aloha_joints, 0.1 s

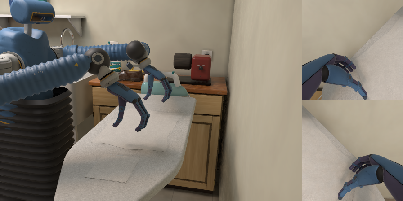R joints 92 71 -69 107 70 -75 37, 747 -476 952, -2 0 -100, 100 -1 -2, 70, tips 15 -1 143, 23 83 142, 6 84 142, -10 85 137. L joints 104 16 -84 96 60 -89 78, 767 -125 950, -2 0 -100, -100 1 2, 70, tips 15 2 142, 23 -84 142, 6 -84 142, -11 -85 137. Torso joints 232. Camera 1007 -1290 1294, -21 94 -29, 98 22 2
[1.806, 0.284, -1.469, 1.674, 1.043, -1.554, 1.356, 0.61, 0.015, 0.002, 0.142, 0.023, -0.084, 0.142, 0.006, -0.084, 0.142, -0.011, -0.085, 0.137, 1.598, 1.232, -1.202, 1.859, 1.228, -1.311, 0.638, 0.60, 0.015, -0.001, 0.143, 0.023, 0.083, 0.142, 0.006, 0.084, 0.142, -0.010, 0.085, 0.137, 0.232]

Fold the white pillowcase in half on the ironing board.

[1.784, 0.282, -1.498, 1.689, 1.016, -1.531, 1.382, 0.61, 0.015, 0.002, 0.143, 0.023, -0.084, 0.142, 0.006, -0.084, 0.142, -0.011, -0.085, 0.137, 1.576, 1.242, -1.238, 1.868, 1.201, -1.263, 0.663, 0.61, 0.014, -0.002, 0.143, 0.023, 0.084, 0.142, 0.006, 0.084, 0.142, -0.010, 0.085, 0.137, 0.232]
